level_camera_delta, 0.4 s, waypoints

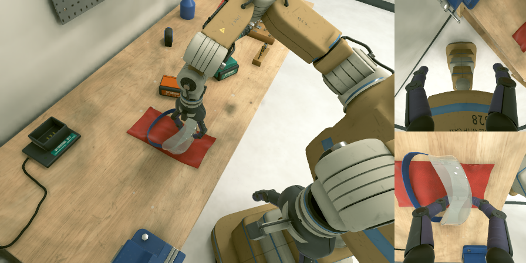R 25 633 433, 0 100 0, 87 0 -49, 36, tips 0 -25 146, 0 27 146. L 173 432 84, 0 100 0, -27 0 96, 126, tips 0 75 146, 0 -74 147. Camera 709, 7 82 56, 100 -9 0

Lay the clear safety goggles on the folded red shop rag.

R501504500500500500485t500509498i500487497 L500500500500500500500
